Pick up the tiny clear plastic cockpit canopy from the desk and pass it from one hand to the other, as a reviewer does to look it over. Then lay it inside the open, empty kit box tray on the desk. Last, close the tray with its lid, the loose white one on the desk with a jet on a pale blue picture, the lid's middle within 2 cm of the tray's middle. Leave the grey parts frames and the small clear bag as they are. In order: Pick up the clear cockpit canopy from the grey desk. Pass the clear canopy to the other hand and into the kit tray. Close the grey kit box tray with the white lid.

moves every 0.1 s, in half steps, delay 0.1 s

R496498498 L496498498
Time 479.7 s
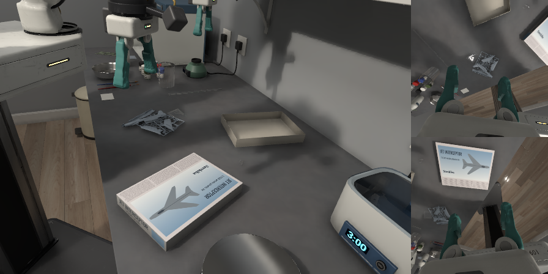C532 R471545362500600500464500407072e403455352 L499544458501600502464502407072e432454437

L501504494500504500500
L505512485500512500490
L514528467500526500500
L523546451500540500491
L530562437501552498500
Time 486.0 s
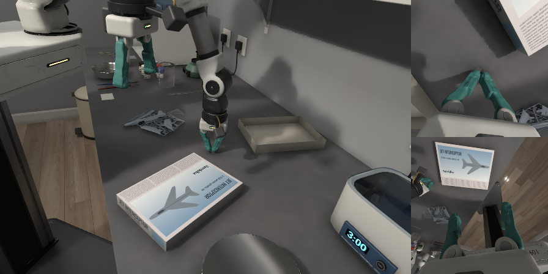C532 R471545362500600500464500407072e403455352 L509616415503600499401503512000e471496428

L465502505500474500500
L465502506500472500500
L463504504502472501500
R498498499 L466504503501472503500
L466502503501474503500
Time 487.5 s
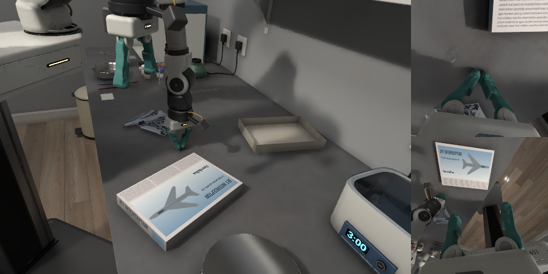C532 R471545362500600500464500407072e403455352 L486617416502600501416503446000e467488420

L467498490500474500500
L475498491500480500500
L482498492500486500500
L489498495500492500500
hold
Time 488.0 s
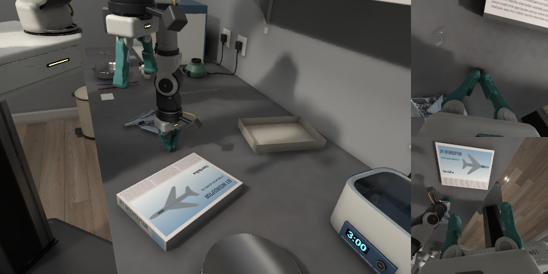C532 R471545362500600500464500407072e403455352 L480617414502600501427503432000e466487416

hold
hold
L504484500500510500500
L513470501500522500500
L530466502500542500500
L543474501500558500500
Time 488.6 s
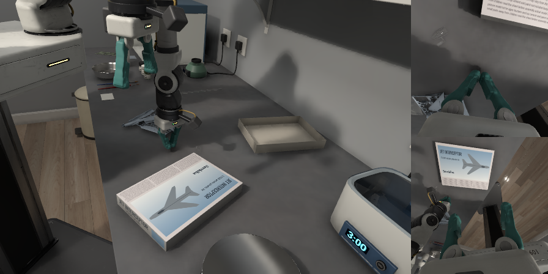C532 R471545362500600500464500407072e403455352 L480614414502600501424503434000e465485417

L555482500500570500500
L557488499500574500500
L557490499500574500500
L555490500500570500500
L542492499500552500500
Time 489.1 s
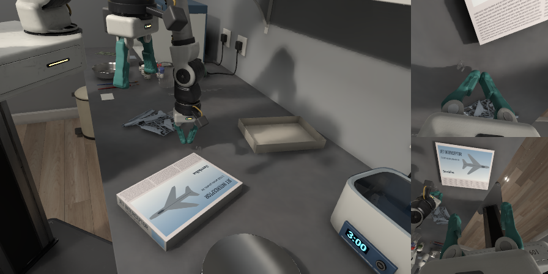C532 R472545362500600500464500407072e403455352 L493610414502600500401502485000e466484423

L529494499501536498500
hold
L503498499
L498498499500500500500
L498498499
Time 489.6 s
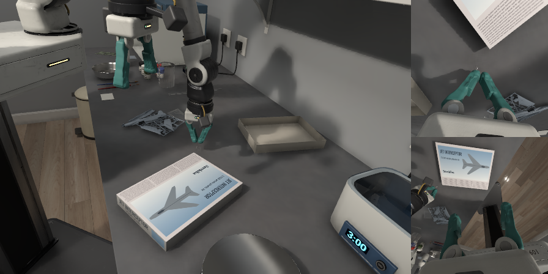C532 R471545362500600500464500407072e403455352 L499609414502600500401502513000e467486426

hold
R496502494500502500500 L499502502
R493508486500506500500 L501510507500498500500
R490518472500512500494 L503520512500496500500
R487528455500520500500 L504528515500494500500
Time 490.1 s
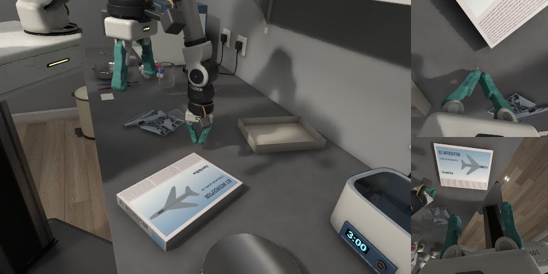C532 R471547361500600500462500407072e403455352 L500611414502600500401502512000e467487427

R484536441501526498490 L505530513
R481540437501530498500 L501524507
R480542435500532500495 L499518502
R480542435500532500500 L496510498
R482542431500530500496 L496504498501498498500
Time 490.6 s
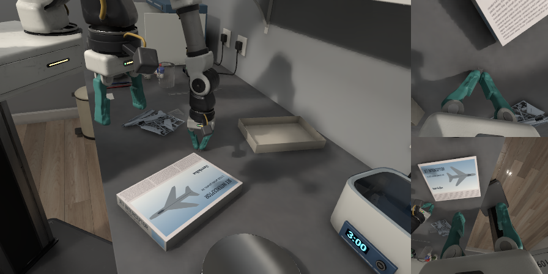C532 R468556347500600501442501419058e405456349 L501617417502600500401502510000e470493428

R486542433500530500500 L492502499500494500500
R486544433500530500495 L485504500500488500500
R484544432498532499500 L476504500500482500500
R484544432498530499496 L470504500500478500500
R483542434498530499500 L465504500500476500500
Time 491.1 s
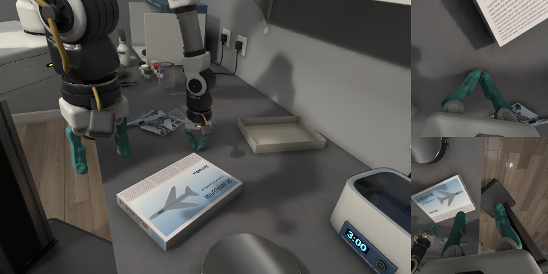C532 R465566332500600501425501434049e410459345 L499617417503600500400503503000e469492427

R484542436501530498496 L466506498500476500500
R485540439501530498500 L466506498500474500500
R488534447500524500500 L468506497500474500500
R490526463498518499500 L467504496499474502500
R494516480498510499500 L464504497499474502500
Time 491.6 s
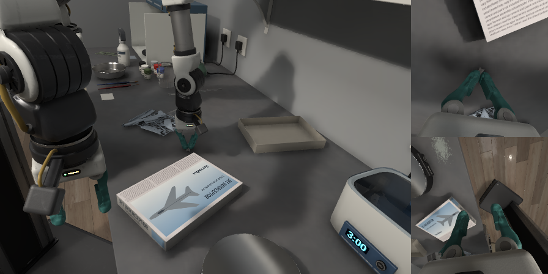C532 R461577315500600501410501456041e417464339 L491617416503600500402503480000e468490423

R495506491 L465504496499474502500
R499498497500500500503 L466504494500474500500
R498498499500500500503 L466506492500474500500
R499498502500500500503 L466506492500474500500
R497500501500500500496 L469506491500474500500
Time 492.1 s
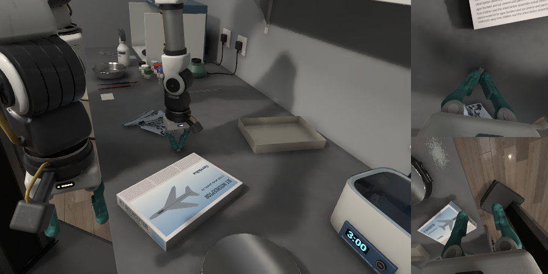C532 R460579314501600500409501459044e418465337 L484617415503600501409503459000e467488420

L470506489499474502500
L468506488499474502500
L470506489499474502500
L470506489499476502500
L468506488499476502500
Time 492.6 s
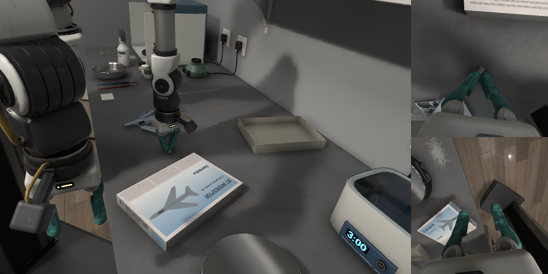C532 R460579314501600500409501459040e418465337 L478617413503600501420503440000e466487416

L471508487499474502500
L471508487499474502500
L471508487499474502500
R500498500 L473506486501478503500
L479508489501484503500
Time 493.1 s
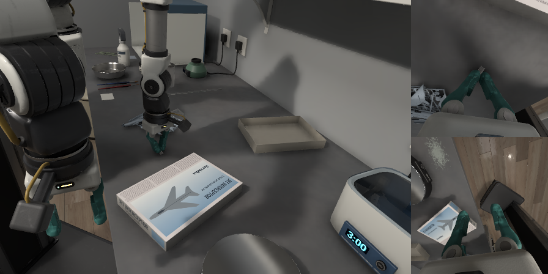C532 R460579314501600500409501459040e418465337 L472617410503600502434503425000e465486413

L486506492499490502500
hold
hold
hold
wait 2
R497498501
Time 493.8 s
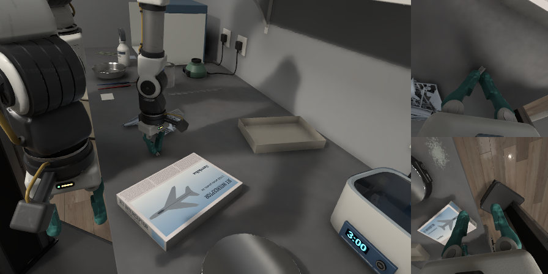C532 R460579314501600500409501459040e418465337 L470617409502600502439503420000e464486411

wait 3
L493508497500496500500
L489508495500492500500
L481508489499484502500
L476508485499478502500
L471508481499474502500
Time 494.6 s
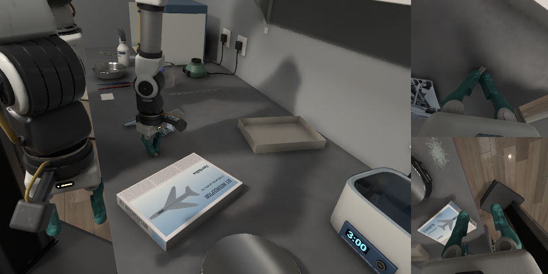C532 R460579314501600500409501459040e418465337 L468617408502600502446503416000e464486410

L471508481500472500500
L471508481500472500500
L474506480499472502500
L476508481497472501500
L474508480497472501500
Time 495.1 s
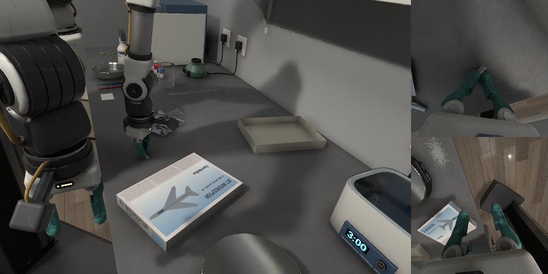C532 R460579314501600500409501459040e418465337 L462617404501600503467503406000e463486406

L475508478499472502500
L475508476499474502500
L478510475499474502500
L479510473499472502500
L479508473499472502500
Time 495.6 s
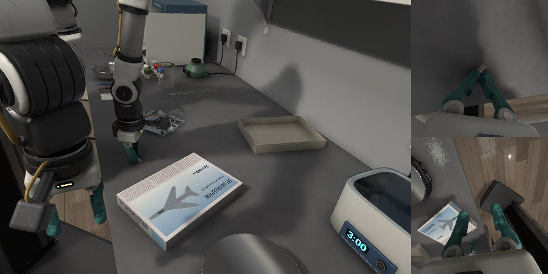C532 R460579314501600500409501459040e418465337 L457617399501600503490503401000e462486403

L481510474497472501500
L481510474497472501500
L481508472497472501500e504514495
L482508471499474502500e503514493
L485508474499474502500e503512493
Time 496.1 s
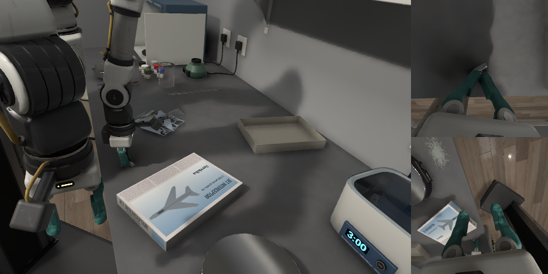C532 R460579314501600500409501459040e418465337 L452617394501600503514503401000e460487400

L487508479499478502500
L493506486498486499500
L495502491498492499500
hold
hold
